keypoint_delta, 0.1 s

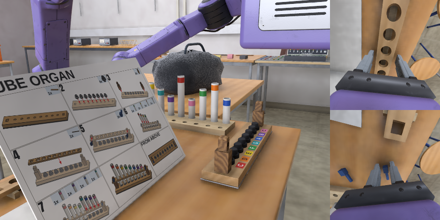R -138 310 900, 0 100 0, -99 0 12, 28. L -270 304 672, 0 100 0, -87 0 49, 62. Base. Camera 330, -1 27 96, 100 2 0

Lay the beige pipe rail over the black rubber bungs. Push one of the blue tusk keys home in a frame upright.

R499502499500501500500501500 L500502500499501500499501500 B500500500
